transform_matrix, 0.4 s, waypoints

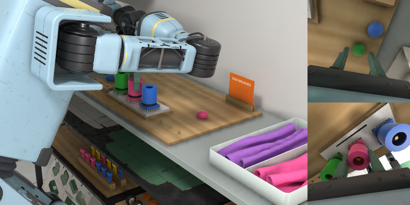R 379 2 86, 0 2 -100, -36 -93 -2, 47. L 488 235 51, 1 0 -100, 1 100 0, 49. Base. Camera -385 -1217 612, 52 76 -38, 82 -57 0
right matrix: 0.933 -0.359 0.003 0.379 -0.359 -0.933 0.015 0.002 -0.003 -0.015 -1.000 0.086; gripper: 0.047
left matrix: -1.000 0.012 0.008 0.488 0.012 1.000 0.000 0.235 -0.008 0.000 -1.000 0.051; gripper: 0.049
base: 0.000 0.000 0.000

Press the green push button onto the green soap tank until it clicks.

right matrix: 0.928 -0.374 0.002 0.379 -0.374 -0.927 0.015 0.002 -0.004 -0.015 -1.000 0.086; gripper: 0.037
left matrix: -1.000 0.012 -0.001 0.488 0.012 1.000 0.000 0.235 0.001 0.000 -1.000 0.032; gripper: 0.043
